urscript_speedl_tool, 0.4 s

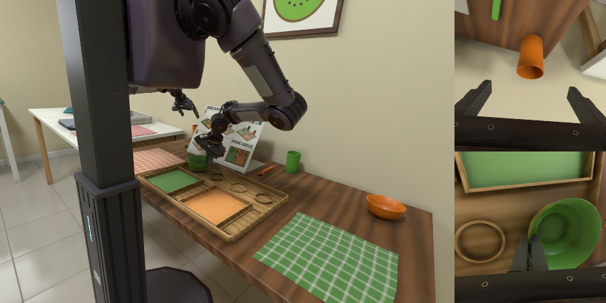R -65 368 909, -20 96 21, -71 -29 64, 3. L -225 234 1407, 30 77 57, -89 1 45, 110. Base. Camera 415, 2 31 95, 100 -7 0

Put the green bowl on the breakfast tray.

speedl(in_tool([0.006, -0.002, 0.007, 0.00, 0.00, 0.00]), a=5) # right
rq_move(255) # right
speedl(in_tool([0.000, 0.000, 0.000, 0.00, 0.00, 0.00]), a=5) # left
rq_move(0) # left
set_base([0.000, 0.000, 0.000])
